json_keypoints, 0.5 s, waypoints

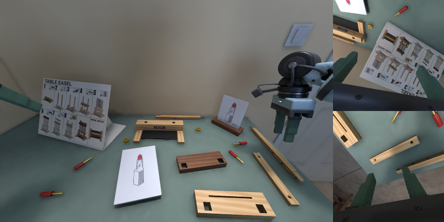R 539 -379 177, -27 -5 -96, 91 -33 -24, 50. L 486 359 301, 56 -14 -82, 4 99 -15, 110. Base. Camera 249 0 438, 86 0 -52, 0 -100 0
{"right": {"points": [572.0, -372.6, 292.0, 507.3, -367.0, 185.2, 571.1, -390.3, 168.3]}, "left": {"points": [418.6, 376.5, 398.6, 488.0, 423.7, 291.0, 483.4, 295.2, 310.2]}, "base": [0.0, 0.0, 0.000]}

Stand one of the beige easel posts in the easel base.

{"right": {"points": [617.1, -433.4, 240.7, 561.3, -408.6, 131.6, 599.5, -466.5, 121.4]}, "left": {"points": [418.7, 376.2, 398.8, 488.1, 423.4, 291.1, 483.5, 294.9, 310.3]}}
